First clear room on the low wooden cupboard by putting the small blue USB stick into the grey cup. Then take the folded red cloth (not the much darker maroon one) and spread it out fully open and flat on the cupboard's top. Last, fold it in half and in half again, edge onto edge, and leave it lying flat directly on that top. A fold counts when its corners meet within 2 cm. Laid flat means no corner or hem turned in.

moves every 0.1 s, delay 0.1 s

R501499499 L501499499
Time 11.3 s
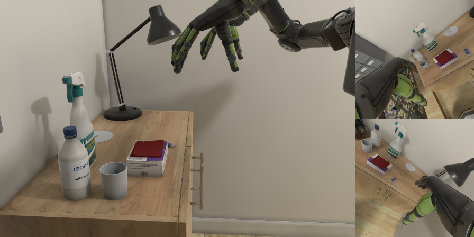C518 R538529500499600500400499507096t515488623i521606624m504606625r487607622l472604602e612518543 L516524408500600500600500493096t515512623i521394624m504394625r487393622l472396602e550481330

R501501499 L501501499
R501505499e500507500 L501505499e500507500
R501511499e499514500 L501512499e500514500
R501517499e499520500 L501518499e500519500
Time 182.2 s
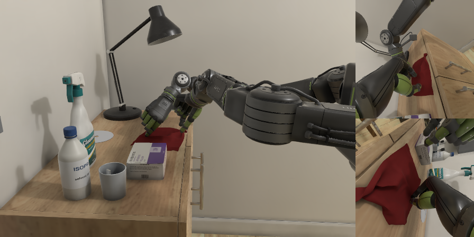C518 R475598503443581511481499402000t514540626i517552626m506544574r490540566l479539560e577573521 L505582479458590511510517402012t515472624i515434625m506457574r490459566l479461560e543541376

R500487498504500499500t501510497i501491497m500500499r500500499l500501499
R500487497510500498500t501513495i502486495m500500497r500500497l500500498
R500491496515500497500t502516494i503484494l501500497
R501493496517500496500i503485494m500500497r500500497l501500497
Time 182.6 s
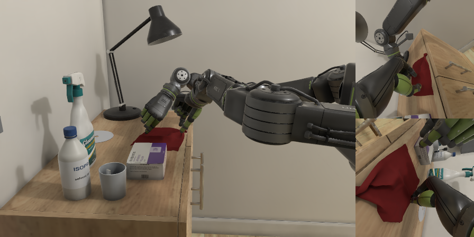C518 R475594503444581517481507402000t514542626i517551626m506544573r490540565l479539559e575570521 L505583479458590511510517402012t515472624i515434625m506457574r490459566l479461560e543541376

R501493496517500496500t501505498i498498499m500500497r500500497
R500492497517500496500t501500499i494502500r500501498
R500492497516500496500t502503499i496497499m501500500r500501500l500501500
R500493497516500497500t503505498i500494498m500500501
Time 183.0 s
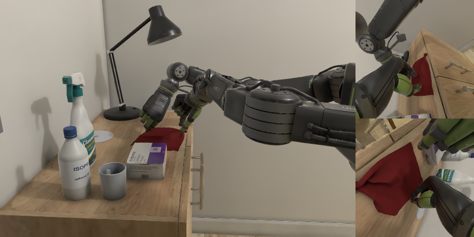C518 R475592503449577537482533407000t513542625i518552626m506544569r490540561l479539556e571565519 L505582479458590511510517402012t515472624i515434625m506457574r490459566l479461560e543541376

R500494496514500498500t503506498m500499500
R501496498508500498500t503505498i501496498m500500499
Ri501496498
Rr500500499l500500499
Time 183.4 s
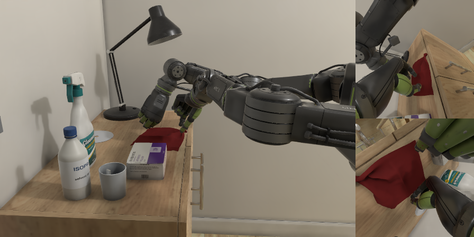C518 R475589502452571552484550415000t513541624i517551625m506543569r490541562l479540556e568562516 L505582479458590511510517402012t515472624i515434625m506457574r490459566l479461560e543541376

Ri500496499
R501499499498501500500t502503499i500498500
R500499499494504499500t502489501i499511502m500500502r500500501l500500501
R500499500491506498500t502477501i498524502m500500504r500499503l500500502
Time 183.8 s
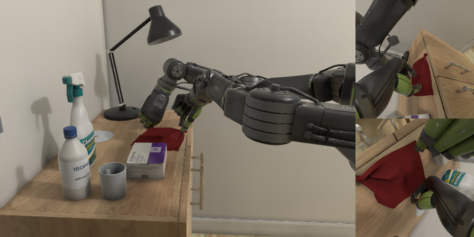C518 R475590502452572551483550415000t513542624i517552626m506544569r490541561l479540555e568562516 L505582479458590511510517402012t515472624i515434625m506457574r490459566l479461560e543541376

R500499500490506498500t501466500i498532501m500500505r500499505l500500503
R500499501490506498500t500473499i499525498r500499503
R500499501490506498500i499515498r500500502
R500499500490507498500i500506498l500499501
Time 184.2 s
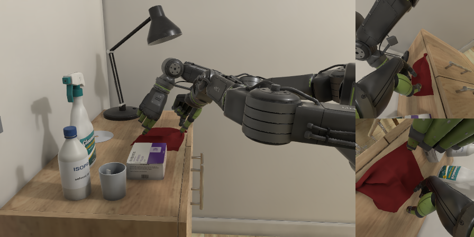C518 R475590503459580544477538410037t514511625i515582627m506544574r490540565l478540558e567562515 L505583479458590511510517402012t515472624i515434625m506457574r490459566l479461560e543541376

R500500500490507497500
R500500501490506497500
R500499501490506498500t501501500i500499500
R500499501490507498500
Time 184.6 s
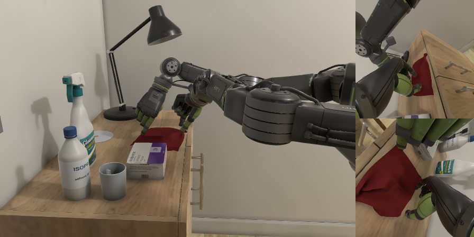C518 R475591503467588535469525408046t514505624i515588625m506544574r490540566l478539559e566562514 L505583479458590511510517402012t515472624i515434625m506457574r490459566l479461560e543541376

R500500501490507498500
R500500500490506498500
R501501501490506498500
R501500501490506498500
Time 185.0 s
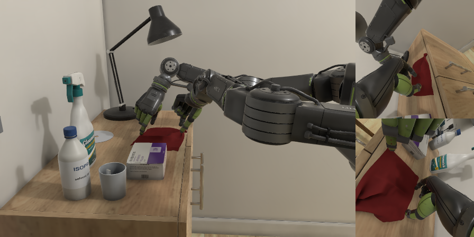C518 R475592503473593523461511409044t515506624i515587625m506544574r490540566l478539559e566562513 L505582479458590511510517402012t515472624i515434625m506457574r490459566l479461560e543541376

R500500501490506498500
R500501500492505498500
R501504500
R501504500
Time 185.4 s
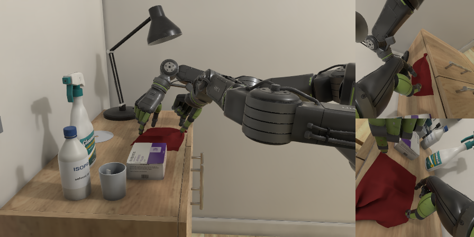C518 R475593504478597512453500412044t515506624i515587625m506544574r490540566l478539559e565562513 L505582479458590511510517402012t515472624i515434625m506457574r490459566l479461560e543541376

R501505500
R501505499
R501505499
R501504499
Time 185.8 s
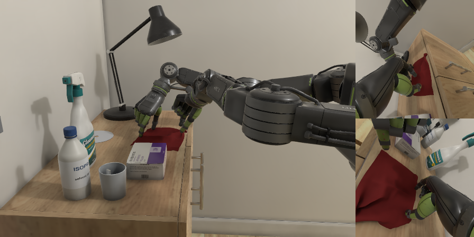C518 R475596504478597511453500412044t515506624i515587625m506544574r490540566l478539559e566564513 L505582479458590511510517402012t515472624i515434625m506457574r490459566l479461560e543541376

hold
hold
hold
R501499499
R501501499
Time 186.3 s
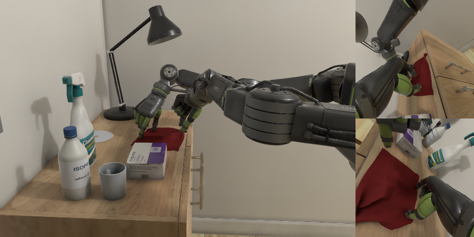C518 R475597504478597511453500412044t515506624i515587625m506544574r490540566l478539559e566564513 L505582479458590511510517402012t515472624i515434625m506457574r490459566l479461560e543541376

R501502499
R501502499
R501503499
Ri500501500
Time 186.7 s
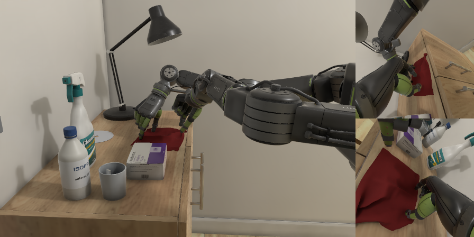C518 R475598504478597511453499412044t515506624i515587625m506544574r490540566l478539559e566565513 L505582479458590511510517402012t515472624i515434625m506457574r490459566l479461560e543541376

hold
R501503500
Rt500500501
Rt500503500i500497500
Rt500509500i500492500m500500499r500500499l501500499
R501504500t501515499i501485499m500500497r500500497l501500497
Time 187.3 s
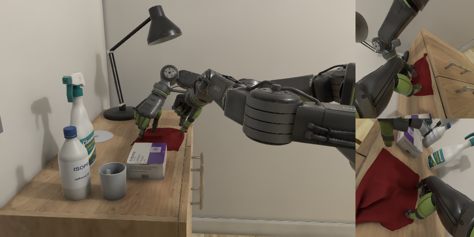C518 R475598504478597511453500412044t515506624i515587625m506544574r490540566l478539559e566565513 L505582479458590511510517402012t515472624i515434625m506457574r490459566l479461560e543541376

Rt502520499i502481499
Ri502484499m500500497r500500497l501500497
Rt501506500i500496500m500500497r500500497l501501498
Rt501499500i500502500l500500498
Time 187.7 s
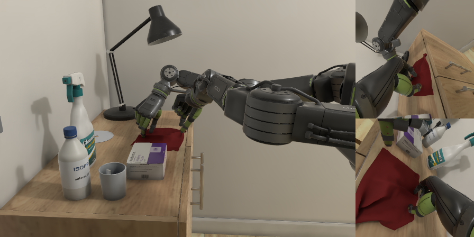C518 R475598504478597511453499412019t514523624i516570624m506544571r491540562l479539556e566565513 L505582479458590511510517402012t515472624i515434625m506457574r490459566l479461560e543541376

Rt501495501i500506501m500500501r500500501l500500501
Rt501491501i500509501m500500504l500500504
Rt500490501i499511501m500500505l500500504
Rt501489501i499511501r500500502
Rt501491500i499509500l500500502
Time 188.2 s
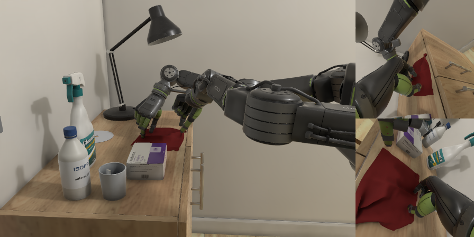C518 R475598504477597511453499412025t514519624i515575625m506544573r491540563l479539558e566565513 L505582479458590511510517402012t515472624i515434625m506457574r490459566l479461560e543541376

Rt502492500i500507500r500500502
Rt502493500i500506500
Rt503493501r499500502
R502505500
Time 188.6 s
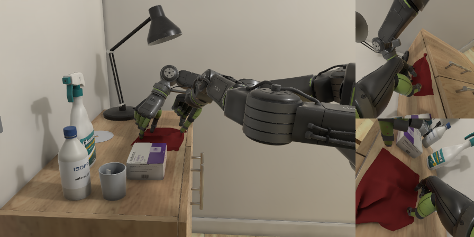C518 R474598504477597511453499412035t514513624i515582625m506544574r491540565l479539560e566565513 L505582479458590511510517402012t515472624i515434625m506457574r490459566l479461560e543541376

Rt502502500i501498500
Rt502512499i501487499m500500498r500501498l500500498
Rt503521497i502479498m500500497r500500497
R501504500t503524496i503476497m500500497l501500497
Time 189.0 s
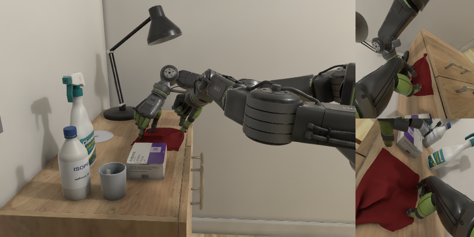C518 R474598503477597511453500412036t514512624i515583625m506544574r490540566l479539560e566565513 L505582479458590511510517402012t515472624i515434625m506457574r490459566l479461560e543541376

Rt503519496i502483497m500500497r500500497
R502504500t500504500i500495500m500500497r500500497l501501497
Rt499496502i499502501l500500498
Rt499491503i499507502m500500501r500500501l500500501
